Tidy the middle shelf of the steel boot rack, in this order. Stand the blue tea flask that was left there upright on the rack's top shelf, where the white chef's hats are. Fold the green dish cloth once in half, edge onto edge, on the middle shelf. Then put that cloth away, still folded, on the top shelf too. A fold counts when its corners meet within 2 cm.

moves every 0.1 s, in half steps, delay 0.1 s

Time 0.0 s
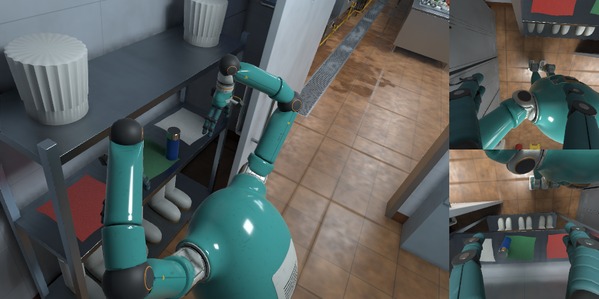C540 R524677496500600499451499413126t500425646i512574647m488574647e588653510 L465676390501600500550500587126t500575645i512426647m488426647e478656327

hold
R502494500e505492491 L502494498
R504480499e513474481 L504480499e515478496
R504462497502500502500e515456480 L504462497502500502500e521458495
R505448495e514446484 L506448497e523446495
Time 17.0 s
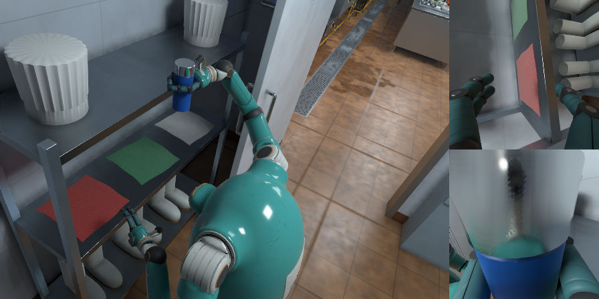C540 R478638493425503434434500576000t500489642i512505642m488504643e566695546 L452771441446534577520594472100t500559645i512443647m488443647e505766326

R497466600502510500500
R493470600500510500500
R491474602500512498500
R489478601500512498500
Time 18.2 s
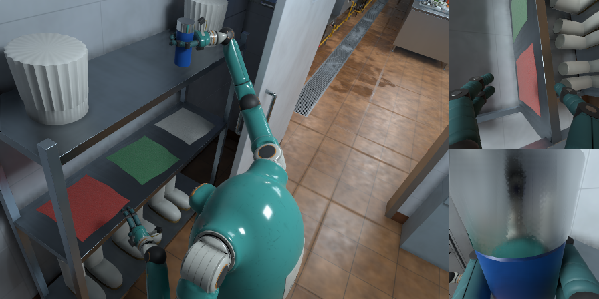C540 R469632556411503454454500589000t500489642i512505642m488504643e557684545 L452771441446534577520594472100t500559645i512443647m488443647e505766326

R496528518
R499524506
R500520500
R498514498
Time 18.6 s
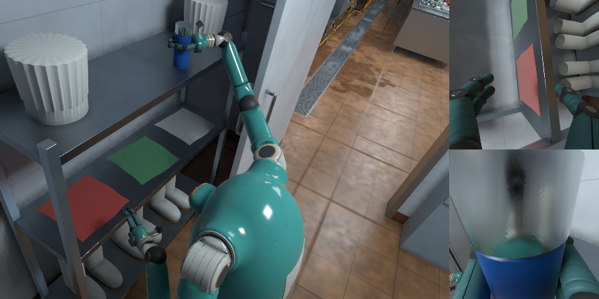C540 R468638559410504456456500590000t500489642i512505642m488504643e558687545 L452771441446534577520594472100t500559645i512443647m488443647e505766326

R498512498
R500508498
R500510498
hold
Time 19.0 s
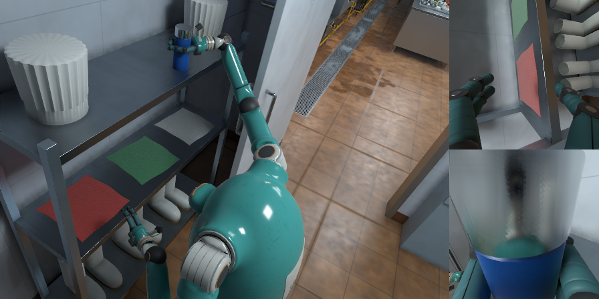C540 R468639559410503456456499590000t500490642i512505642m488505643e559688545 L452771441446534577520594472100t500559645i512443647m488443647e505766326

hold
hold
hold
Rt500509496i500498499m500496499
Rt500499500i500501500m500499500
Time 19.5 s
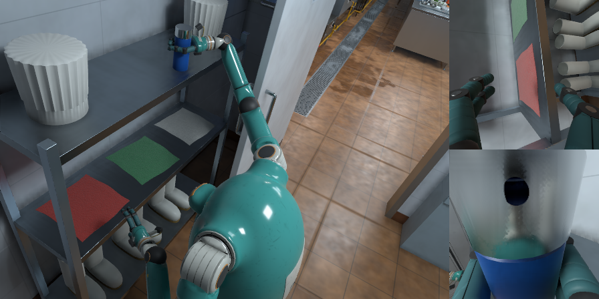C540 R468639559410504456456500590000t500489642i512505642m488505643e559688545 L452771440446534577520594472100t500559645i512443647m488443647e505766326

Rt500499500i500501500m500501500
Rt500498500i500502500m500502500
Rt500498500i500503500m500503500
Rt500492501i500511502m500512501
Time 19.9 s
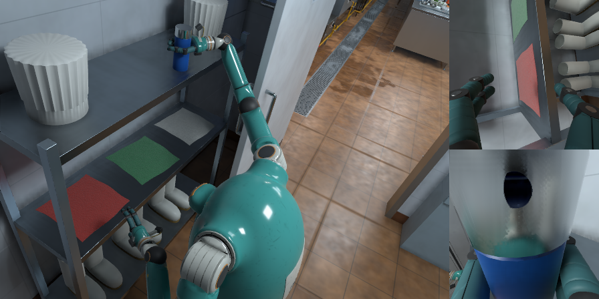C540 R468640559410504456456500590006t500485643i512508643m488508644e559688545 L452771441446534577520594472100t500559645i512443647m488443647e505766326

Rt500480502i500522503m500521502
Rt500468501i500535502m500533502
Rt500467501i500533502m500532502
Rt500479501i500524501m500525501
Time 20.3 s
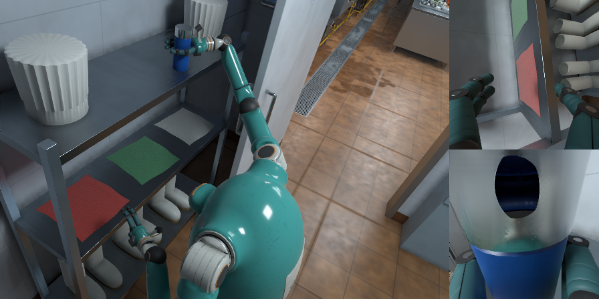C540 R468640559410504456456500590065t500456645i512539646m488537646e559689545 L452771441446534577520594472100t500559645i512443647m488443647e505766326

Rt500491500
Rt500499500
hold
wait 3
R502486502t500501500i500499500m500499500 Lt500501500i500498500m500498500
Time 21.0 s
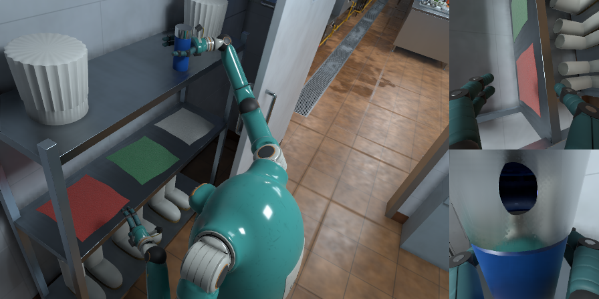C540 R468640559410504456456500590086t500448645i512551647m488551647e559689545 L452771441446534577520594472100t500559645i512443647m488443647e505766326

R502468502500502500500
R504450501500504500500
R506442503500504500500
R508434503500504500500
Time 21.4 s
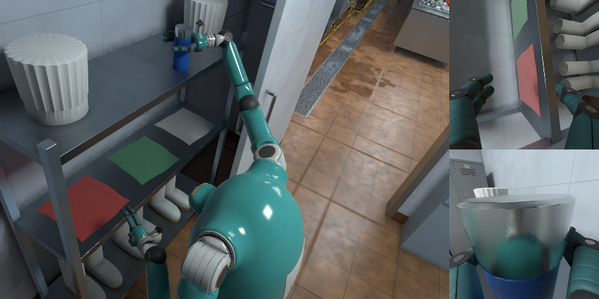C540 R469632559410504457457500590084t500449645i512550647m488550647e557681544 L452771441446534577520594472102t500560645i512441647m488441647e505766326

R506432503500506500500
R505428505500506502500
R506430499500506500500
R516446474506504497500
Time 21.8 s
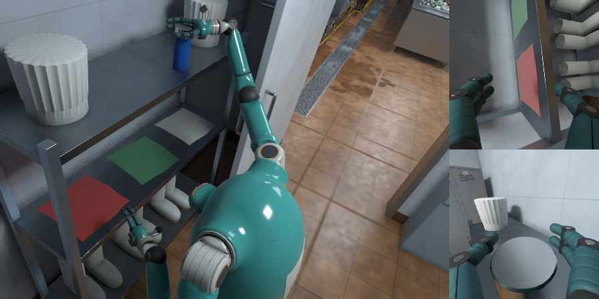C540 R470617560408503460460500592084t500449645i512550647m488550647e553668541 L452771441446534577520594472102t500560645i512441647m488441647e505766326

R527468445511506491500e534490504
R536488422515506490500
R542498409518504488500
R545502403520504486500
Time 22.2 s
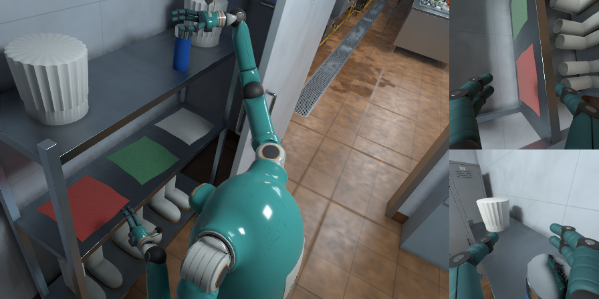C540 R476611547407512464463493593084t500449645i512550647m488550647e562668543 L452771441446534577520594472102t500560645i512441647m488441647e505766326

R545504403520504488500
R546522409521500495500
R545542421522496501500
R540562443521490507500
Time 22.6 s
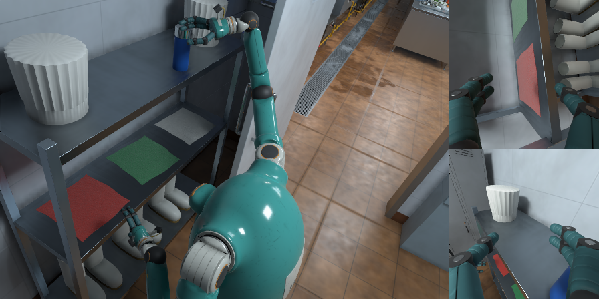C540 R486614527408522469465481592084t500449645i512550647m488550647e573671544 L452771440446534577520594472102t500560645i512441647m488441647e505766326

R534574460521484513500e532586514
R532586472520480519500e515610512
R531596478519480521500e509628507
R535598478521480523500e506634497
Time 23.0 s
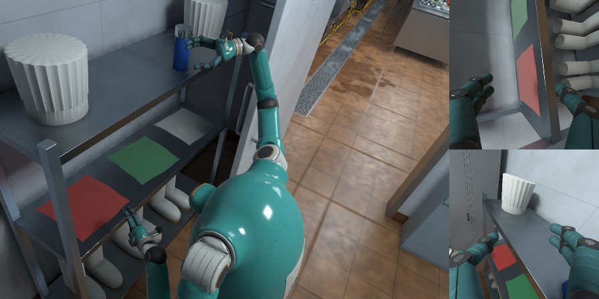C540 R494630519408517463460463584084t500449645i512550647m488550647e579692547 L452771441446534577520594472102t500560645i512441647m488441647e505766326

R535602478521480523500
R535598480523480523500
R526604485523484521500e511626463
R519606494525490522500e518618454
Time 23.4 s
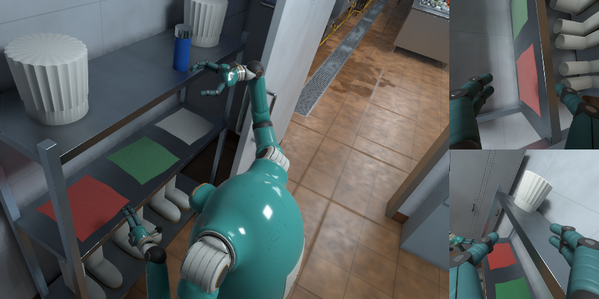C540 R502652514411507454459443571084t500449645i512550647m488550647e580721541 L452771441446534577520594472102t500560645i512441647m488441647e505766326

R514606502530496520500e515610446
R505604509530502516500
R498600514530508516500
R494600517530510516500
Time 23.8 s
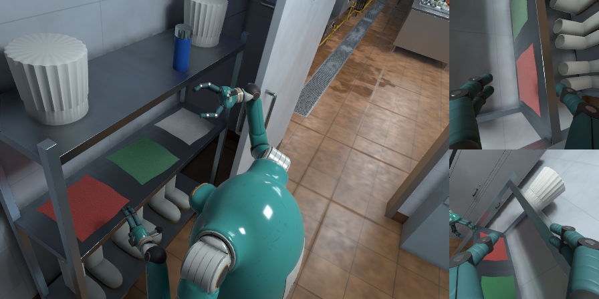C540 R504674515410504456469424557084t500449645i512550647m488550647e584743529 L452771441446534577520594472102t500560645i512441647m488441647e505766326

R496600518532510514500
R496598518532512514500 L503502508
R496598518532512516500 L508506519498498498500e497510522
R495600520531512512500 L512510534495496495500
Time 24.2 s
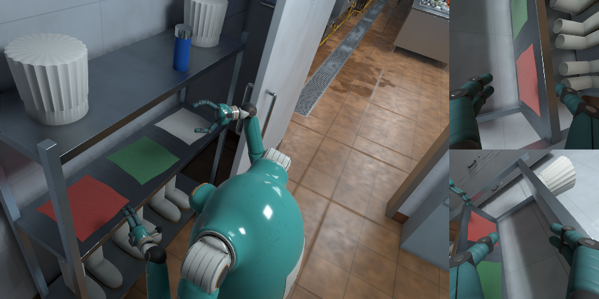C540 R503696519406502465484410540084t500449645i512550647m488550647e588759511 L452771442446534577520594472102t500560645i512441647m488441647e505767328

R495602524527512508500e513546419 L514514544493496495500
R496600528524514499500e513534429 L519516557493496495500
R496600530521516493500 L522520563491496493500
R498598534518516484500 L525522568491494491500
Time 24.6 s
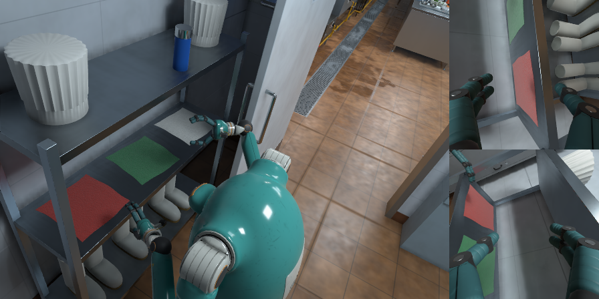C540 R502718525403504476490403523084t500449645i512550647m488550647e591768495 L456775452445540573525591468102t500560645i512441647m488441647e506772342

R499596536513518478500 L525522570491494491500
R499596538510518473500 L525522570491494493500
R499596538508520473500e515502482 L523520570489494492500
R499594540508520471500e508504485 L525522570489494491500
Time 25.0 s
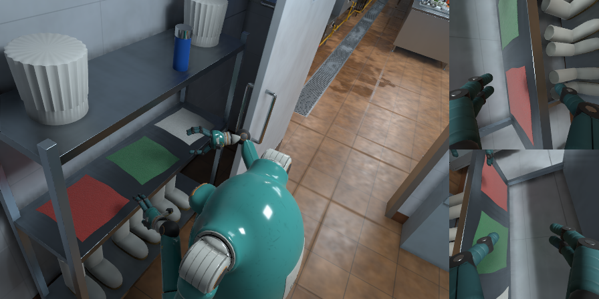C540 R501739533403522489476404516084t500449645i512550647m488550647e596768490 L461780467445549568532587463102t500560645i512441647m488441647e510774361

R499594540508520471500e506502489 L525522570491494491500
R499596540508520471500e503502490 L525522570491496491500e506490577
R501596540508520471500e497502490 L525520572491496493500e484484575
R499596540508520471500 L525522572491494493500e464478572
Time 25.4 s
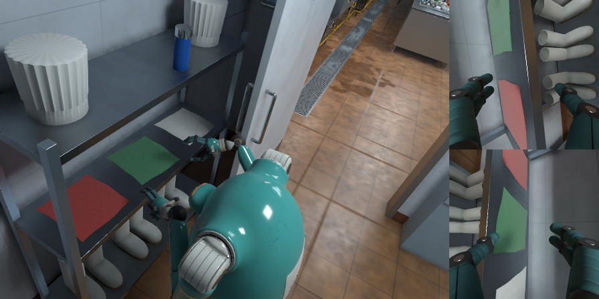C540 R501761542410542505459410516084t500449645i512550647m488550647e597769488 L466785482446557562539582458102t500560645i512441647m488441647e511772378

R497594540508520471500 L525522570491494491500e456474573
R495590538506518473500 L519524569489496491500e454468575
R489580537505516474500 L507524570489496491500e450460576
R481564534503512478500 L490520563491498491500e457458569
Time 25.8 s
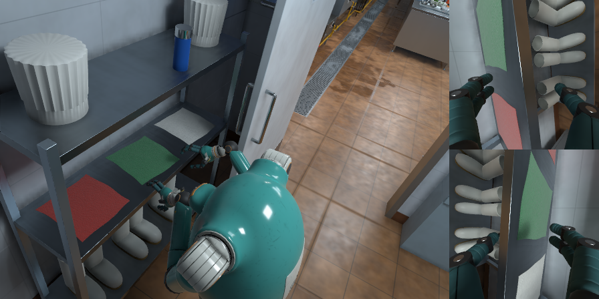C540 R501781550422559518443420518084t500449645i512550647m488550647e593770487 L470790497447565555545576454102t500560645i512441647m488441647e501765394

R474552529501508480500 L473522549493498493500e473464553
R471538524498504486500 L467518534495500493500
R473526521497502490500 L471512522497500496500
R482516512499502494500 L480508512
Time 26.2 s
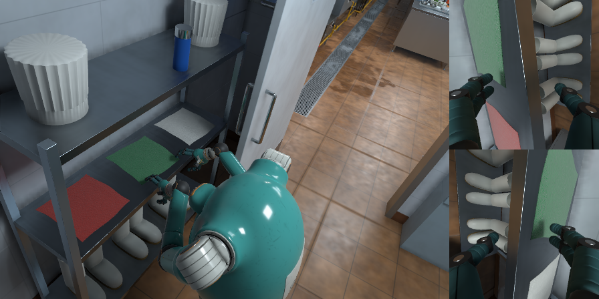C540 R495792556431569521434427521084t500449645i512550647m488550647e585769492 L465794506449570550550572451102t500560645i512441647m488441647e496759403

R492506503 L491502505
R498500500
hold
hold
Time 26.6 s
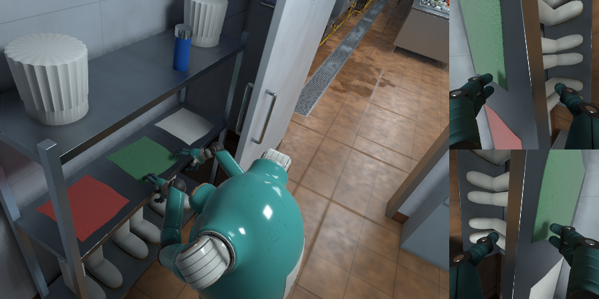C540 R493793557432570522433429521084t500449645i512550647m488550647e584769492 L463795508449570550550571451102t500560645i512441647m488441647e496758404

R497504504 L494506503
R495510507 L485512510
R491516509 L478516515
R491520509 L478518515
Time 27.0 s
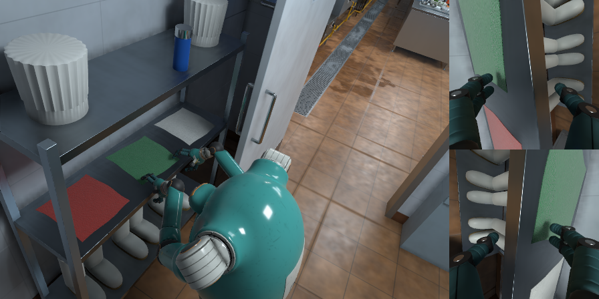C540 R492795558432570522433429521084t500449645i512550647m488550647e583769493 L460797509449570550550571451102t500560645i512441647m488441647e495757406

R493520507 L484518512
R493520505 L489518509
R494518503 L493516505500502500500
R496514503 L496516501
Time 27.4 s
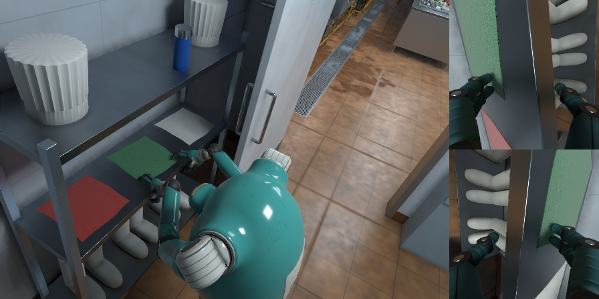C540 R491799559432570522433429521084t500449645i512550647m488550647e582769493 L457801511450570550550571451102t500560645i512441647m488441647e494755408

R498510502 L498510500
L498508500i500501500
Lm500502500
Li500503500
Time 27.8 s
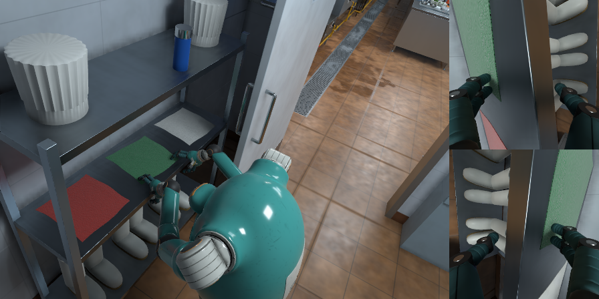C540 R490800560432569522434428521086t500449645i512552646m488552646e581769493 L457802511449570551549572451105t500560645i512438646m488438646e494755408

R500506500i500497500m500497500 Lm500504500
Rm500496500 L498506498i500504500
Ri500496501m500496501 L498512500i500505501
Ri500495501m500495501 Lm500505501
L500510498i500506502
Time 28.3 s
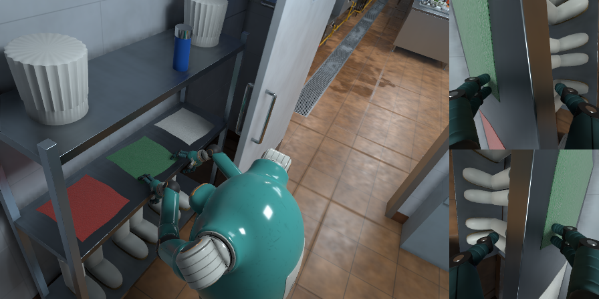C540 R490800560431569522434428521086t500449645i512552646m488552646e581769493 L457802512449569551549572451106t500560645i512437645m488437645e494755408

Rm500494501 L498510498i500507502m500507502
Ri500494501 Li500508502m500508502
Li500509502m500509502
R504506497m500494500 L504506497i500510502m500509502
R513502492 L513502494m500510502
R520502486i500494500m500493500 L524500487i500510502m500510502
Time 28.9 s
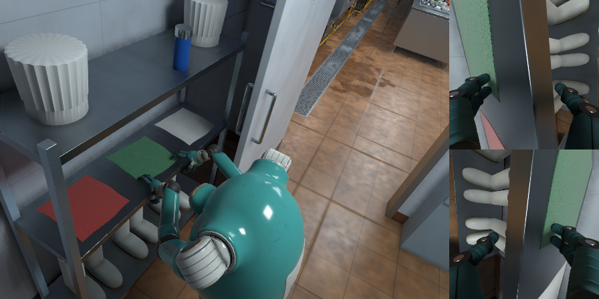C540 R491800559431569522434428521085t500449645i512551647m488551647e583769493 L458802512449569551549572451105t500560645i512438646m488438646e495755407

R526504485i500494500 L533502478496498497500i500510502
R528504484 L538504475e507518479
R530504484i500495500 L540506473m500508501e495514477
R528506484 L542506473i500507501m500507501e497514475
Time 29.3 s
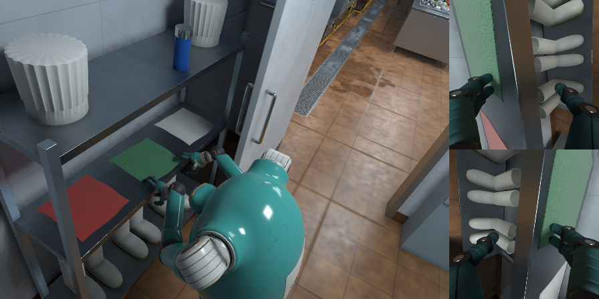C540 R496799556432569522434428521084t500449645i512549647m488549646e588770489 L465801508449570551550572451102t500560645i512441647m488441647e496759403

R528506484 L542506473
R526506485 L535508476m500506501
R522506489i500496500m500496501 L527508481
R515506492 L520508486i500506500m500505501
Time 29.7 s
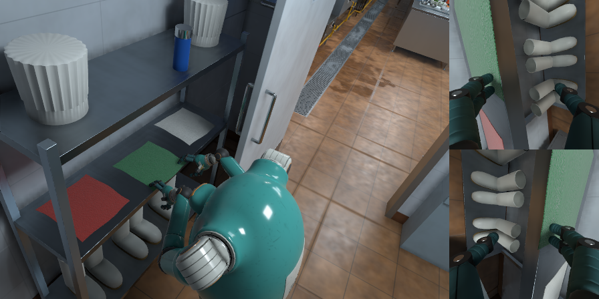C540 R501799553432569522434428521083t500449645i512549647m488549646e592770486 L473801503449570551550572451101t500560645i512442647m488442647e499762399

R511506495i500497500 L513508492i500505500
R508500497 L507502493m500505501
R504492499m500496500 L503494496m500505501
R500488500500498500500 L500488498500500500500i500504501m500504501
